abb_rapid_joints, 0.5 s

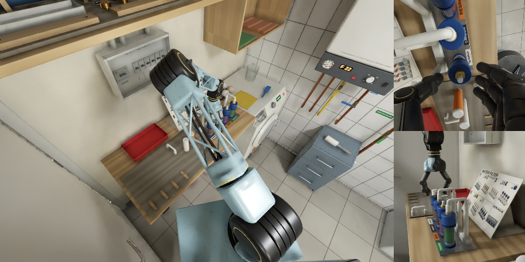R joints -26 63 -46 93 56 50 116, 776 -59 182, 0 -1 -100, -94 -35 1, 66, tips 0 -46 176, 30 43 178, 0 43 178, -30 43 178. Torso joints 780. Camera 14 189 1045, 61 -12 -78, -19 -98 0
MoveAbsJ [-25.8,63.2,-45.9,93.0,56.3,49.7,115.8], vmax, fine, tool0;
g_MoveTo 65.9;
Set_thumb [0.0,-45.8,176.1];
Set_index [30.3,43.1,178.3];
Set_middle [0.0,43.4,178.2];
Set_ring [-30.3,43.1,177.7];
Set_torso [780.0];

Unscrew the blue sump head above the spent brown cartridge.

g_MoveTo 47.6;
Set_thumb [0.0,-36.0,176.2];
Set_index [30.3,33.0,178.4];
Set_middle [0.0,33.8,178.2];
Set_ring [-30.3,33.6,178.3];
